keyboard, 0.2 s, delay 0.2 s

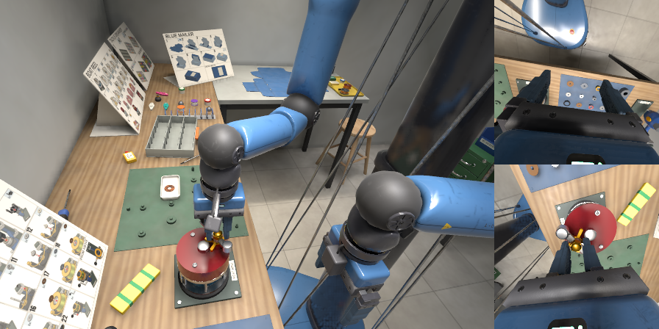R -20 474 370, 0 100 0, -99 0 -16, 26. L 202 453 244, 0 100 0, 21 0 -98, 94. Base. Camera 645, 6 61 79, 100 -9 0

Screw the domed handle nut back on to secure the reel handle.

R> r2 q19
